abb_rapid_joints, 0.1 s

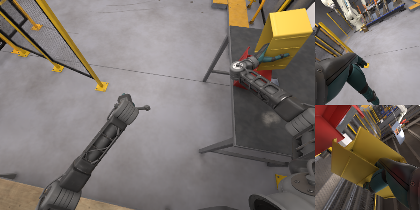R joints 20 61 -34 73 -43 -94 12, 426 -764 277, -58 -75 31, 81 -56 15, 0, tips 15 37 124, 21 48 125, 3 50 123, -12 51 121. L joints 35 16 -58 100 7 -86 58, 523 3 102, 0 0 -100, -100 0 0, 96, tips 15 12 123, 21 -106 124, 4 -106 125, -13 -107 122. Torso joints 369. Base. Camera 215 -23 750, 38 -16 -91, -38 -92 0
T_ROB_R: MoveAbsJ [20.0,61.3,-33.7,73.0,-43.0,-94.2,12.4], vmax, fine, tool0;
T_ROB_R: g_MoveTo 0.0;
T_ROB_R: Set_thumb [14.7,37.3,124.1];
T_ROB_R: Set_index [20.8,47.9,124.8];
T_ROB_R: Set_middle [3.0,50.2,123.3];
T_ROB_R: Set_ring [-12.2,51.3,121.2];
T_ROB_L: MoveAbsJ [35.1,15.9,-57.9,100.2,6.7,-85.8,58.5], vmax, fine, tool0;
T_ROB_L: g_MoveTo 96.0;
T_ROB_L: Set_thumb [15.1,12.0,123.1];
T_ROB_L: Set_index [21.1,-105.6,124.2];
T_ROB_L: Set_middle [4.0,-106.2,125.3];
T_ROB_L: Set_ring [-12.5,-106.9,121.5];
Set_torso [369.4];
Set_base [0.0,0.0,0.0];

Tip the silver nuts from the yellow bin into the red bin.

T_ROB_R: MoveAbsJ [22.5,59.3,-36.6,69.5,-48.6,-95.4,10.6], vmax, fine, tool0;
T_ROB_R: Set_thumb [24.2,80.2,99.1];
T_ROB_R: Set_index [18.6,26.6,113.7];
T_ROB_R: Set_middle [4.4,42.1,119.1];
T_ROB_R: Set_ring [-10.6,41.1,115.9];
T_ROB_L: MoveAbsJ [35.1,15.8,-57.9,100.1,6.7,-85.7,58.5], vmax, fine, tool0;
